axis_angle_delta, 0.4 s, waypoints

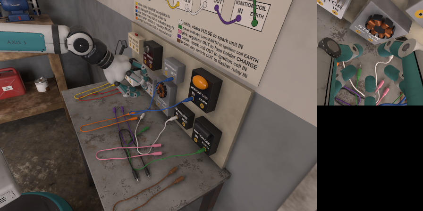R 624 -227 177, 65 -25 -72, -49 -86 -15, 46, tips 0 -30 147, 29 -10 146, 18 25 146, -18 25 147, -29 -10 147. Base. Camera 216 -711 553, 59 55 -59, 71 -70 5

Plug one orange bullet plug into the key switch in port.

position: -2.0 2.9 -10.0; rotation: 0.77 0.52 -0.36 6.3; gripper: 4.6; thumb: 0.0 0.0 0.0; index: 0.0 0.0 0.0; middle: 0.0 0.0 0.0; ring: 0.0 0.0 0.0; little: 0.0 0.0 0.0
base: 0.0 0.0 0.0
